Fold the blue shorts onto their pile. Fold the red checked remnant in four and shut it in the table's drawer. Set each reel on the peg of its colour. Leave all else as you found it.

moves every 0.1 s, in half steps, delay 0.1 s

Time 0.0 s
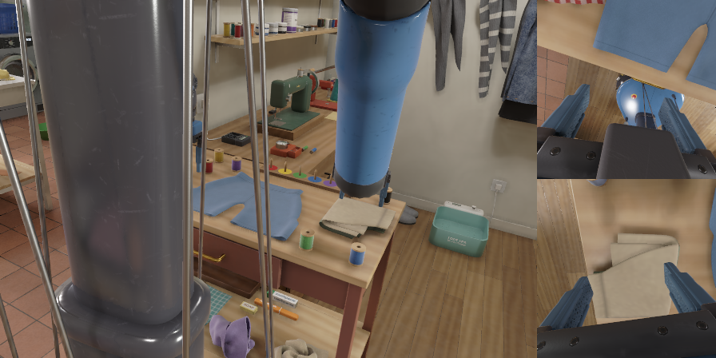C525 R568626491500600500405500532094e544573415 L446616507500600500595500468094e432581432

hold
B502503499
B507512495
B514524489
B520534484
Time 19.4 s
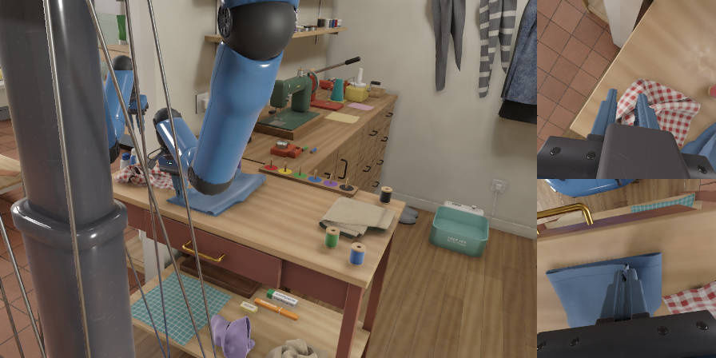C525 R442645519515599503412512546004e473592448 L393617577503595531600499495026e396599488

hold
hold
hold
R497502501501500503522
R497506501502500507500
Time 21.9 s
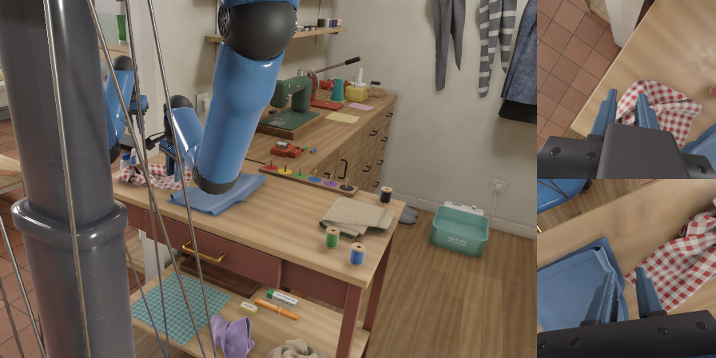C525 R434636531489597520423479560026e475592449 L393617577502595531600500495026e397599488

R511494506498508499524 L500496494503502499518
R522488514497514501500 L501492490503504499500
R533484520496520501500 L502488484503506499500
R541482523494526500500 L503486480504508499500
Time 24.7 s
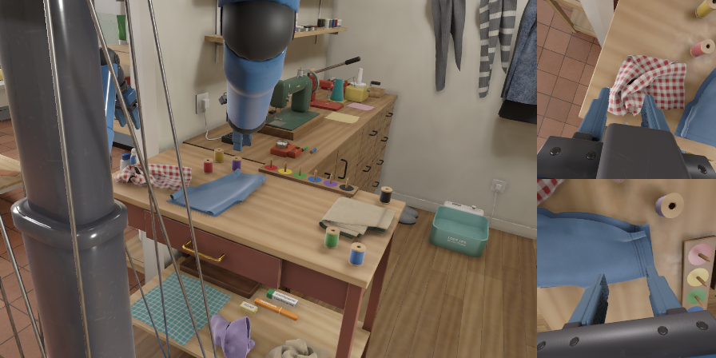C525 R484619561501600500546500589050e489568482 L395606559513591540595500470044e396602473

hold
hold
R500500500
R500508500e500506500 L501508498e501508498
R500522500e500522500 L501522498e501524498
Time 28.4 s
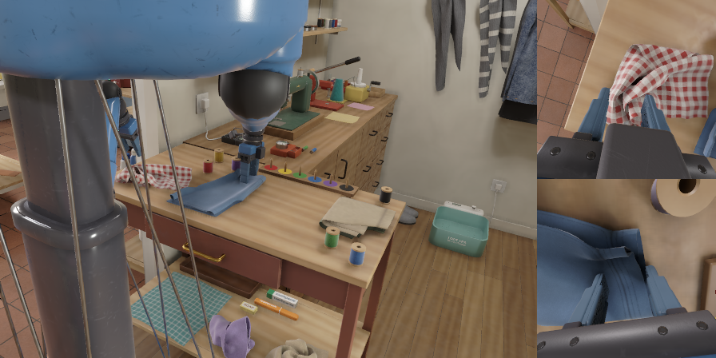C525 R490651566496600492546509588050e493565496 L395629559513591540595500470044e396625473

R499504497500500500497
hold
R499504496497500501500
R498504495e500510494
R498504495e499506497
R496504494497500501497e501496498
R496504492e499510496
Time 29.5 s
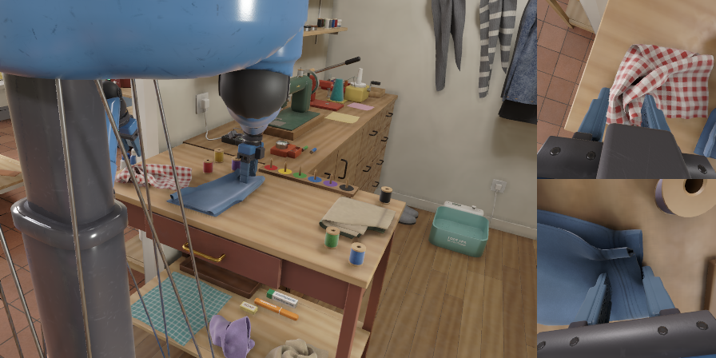C525 R489651565495599491546510588042e493568495 L395629559513591540595500470044e396625473

R497504490497500501497e498510499
R495504490497500503500e498512499
R496504492497500503497e501508498
R496504492497500501500e498510499
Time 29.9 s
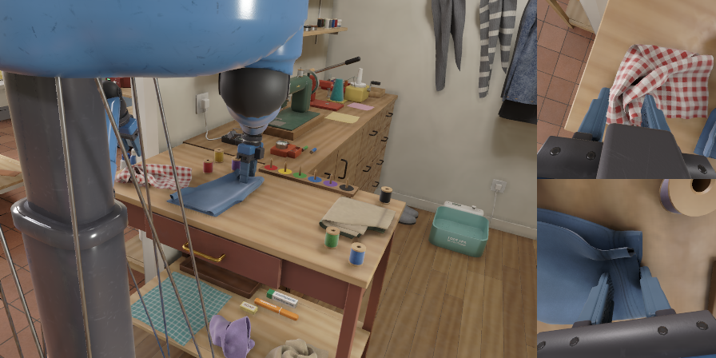C525 R489651564494599489546512588036e493569494 L395629559513591540595500470044e396625473

R496504492497500501497e499510496
R496504492497500501500e499508497
R498504493497500501497
R498504493
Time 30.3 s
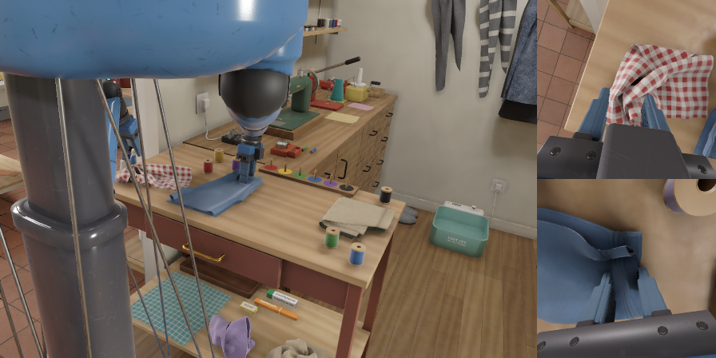C525 R488651564494599489546513588031e493570494 L395629559513591540595500470044e396625473

R498504493497500501497
hold
R499504496498500499497
hold
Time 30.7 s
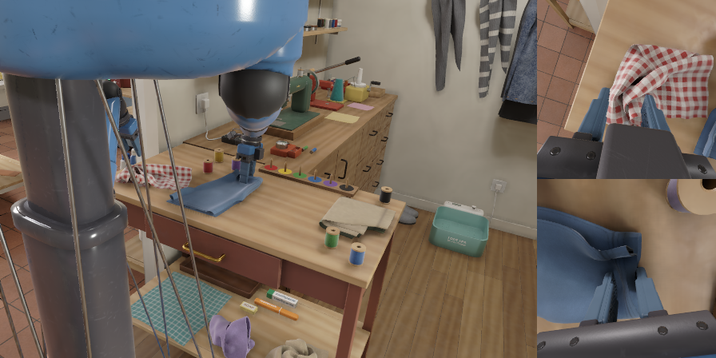C525 R488651563493599488546514588025e493570494 L395629559513591540595500470044e396625473

R497504497500500500497
hold
R499504496500500500497
hold
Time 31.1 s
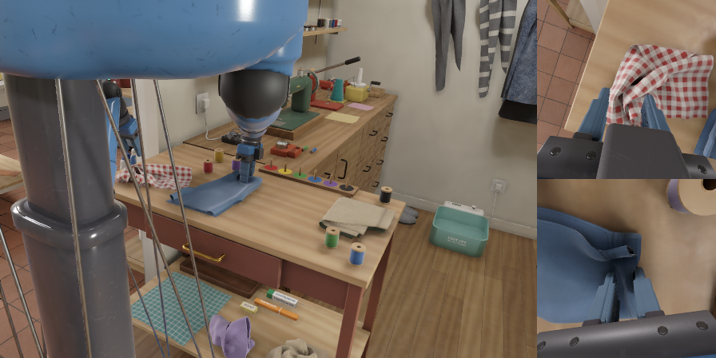C525 R488651563494599488546514588023e493571493 L395629559513591540595500470044e396625473

R499504497497500501497
hold
R499504497500500500497
hold
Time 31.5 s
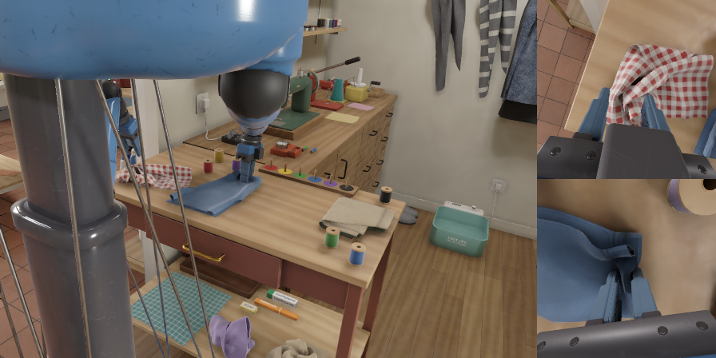C525 R488651563493599487546514588016e493571494 L395629559513591540595500470044e396625473

R501504498500500500497
hold
R501506498500500500497
hold
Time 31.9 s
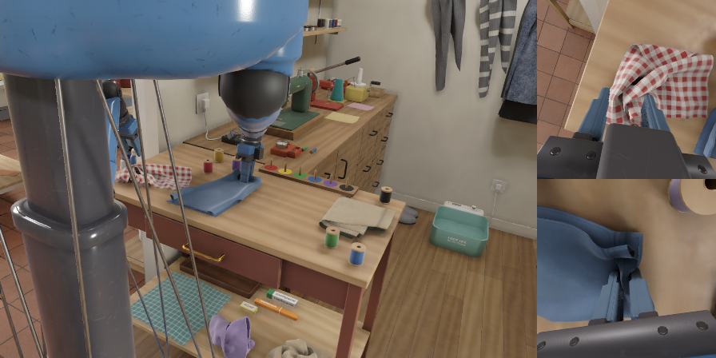C525 R488651563493599488546514588014e493571493 L395629558513590540595500470044e396625473

R500504500500500500497
hold
hold
R501506498501500498495
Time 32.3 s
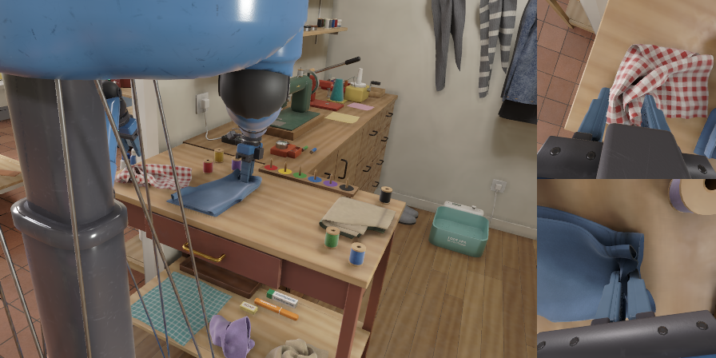C525 R488651563493599487546514588011e493571493 L395629559513591540595500470044e396625473

R499504496503500497495
R498506493505500498500
R498506493505500498500
R498506493
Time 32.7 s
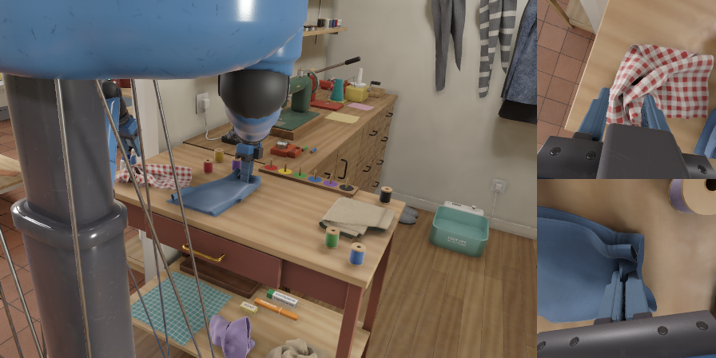C525 R488650563494599490546512588007e492578490 L395629559513591540595500470044e396625473

R498506493503500499500
hold
hold
hold
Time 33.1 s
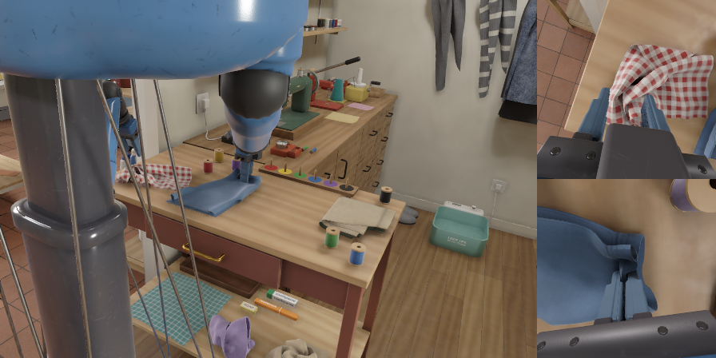C525 R487650562495600493546509588007e492583487 L395629559513591540595500470044e396625473

R499506496
R499500496e498496499 L500494500e501494498
R499486496e498482499 L500480500e501480498
R499470496e498466499 L500464500e500466500
R501454498500500500490e498460499 L500452500e499458502
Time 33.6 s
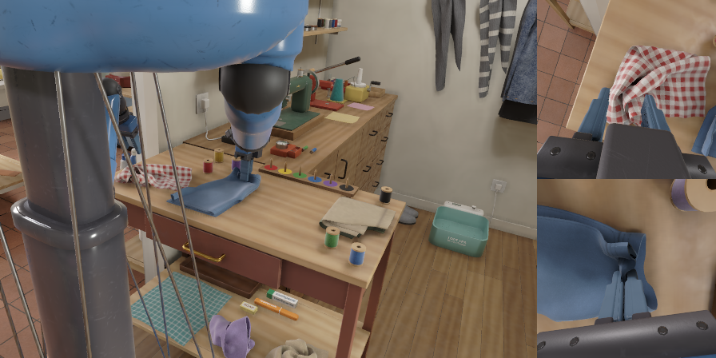C525 R487648562495600492546509588006e492581487 L395626559513591540595500470044e396623473

R501446498e498458499 L501446498e500456506
R501450498e498458499 L501450498e499458504
R500456500e500458500 L500456500e500458500
R500458500e499458502 L500458500e501458498
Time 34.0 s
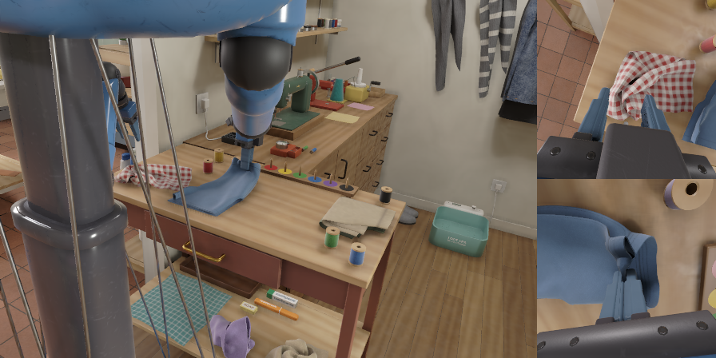C525 R487637562495600492546509588004e492573487 L395614559513591540595500470044e396614474

R500456500e499456502 L500458500e501458498
R500460500e499456502 L500462500e501458496
R500470500e499456502 L500472500e502460488
hold
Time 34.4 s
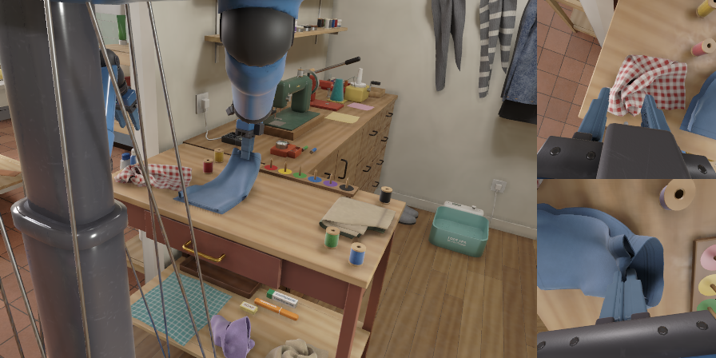C525 R487628562495600492546509588004e492563487 L395606559513590540595500470044e396604474

hold
R500500500
L500496500
hold
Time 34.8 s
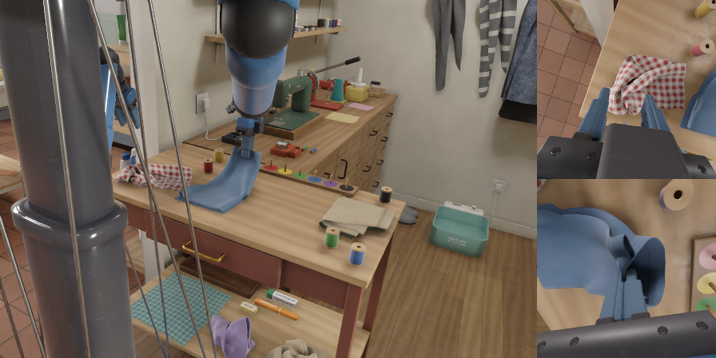C525 R487627562495600492546509588004e492560487 L395605559513591540595500470044e396602473

hold
hold
R500494500 L500494500
R500482500e500482500 L500484500e501484498
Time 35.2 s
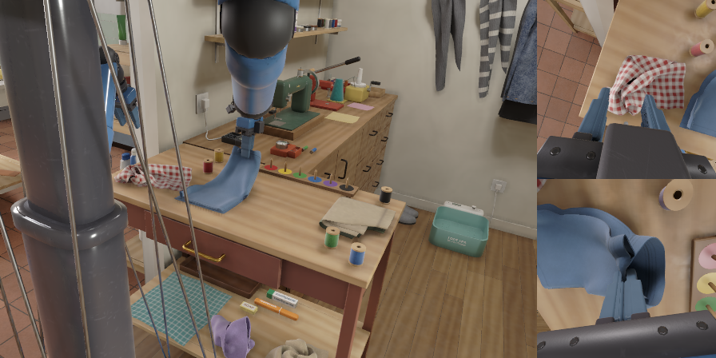C525 R487627562495600492546509588004e492560487 L395605559513591540595500470044e396602473

R500468500e500466500 L500468500e501466496
R501456498e498458499 L500456500e500458500
R499448497e499460497 L501448498e500458506
R501448498e498460499 L501448498e500458506
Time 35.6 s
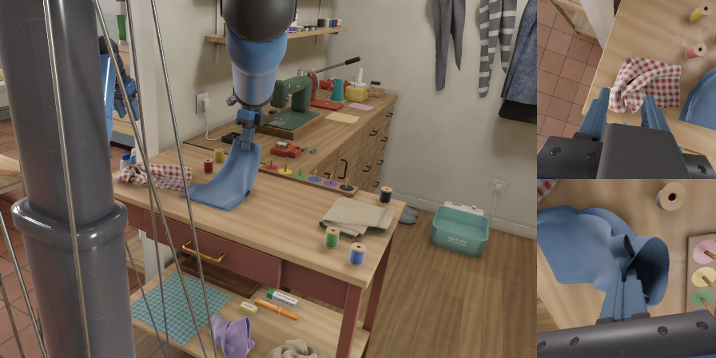C525 R487619562495600492546509588004e492554487 L395597559513591540595500470044e396596473

R500456500e500458500 L500456500e500458500
R500458500e500458500 L500458500e501458498
R500454500e500458500 L500456500e500458500
R500456500e500458500 L498456499e500458500
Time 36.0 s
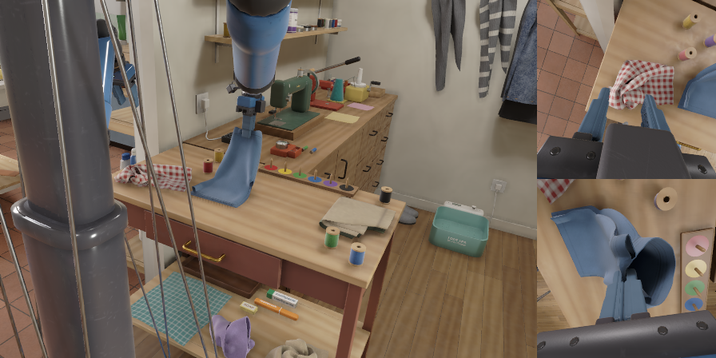C525 R487608562495600492546509588004e492543487 L395586559513591540595500470044e396584474

R501458498e499458502 L498460499e501460498
R500460500e499458502 L501460498e501460496
R500460500e499458502 L501462498e501460496
R500466500e499458502 L500468500e501460492
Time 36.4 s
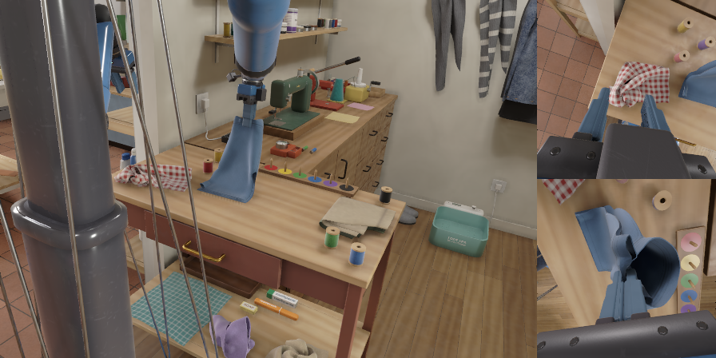C525 R487600562495600492546509588004e492536487 L395578559513591540595500470044e396577474

R500480500e499468502 L500480500e501470492
hold
hold
hold
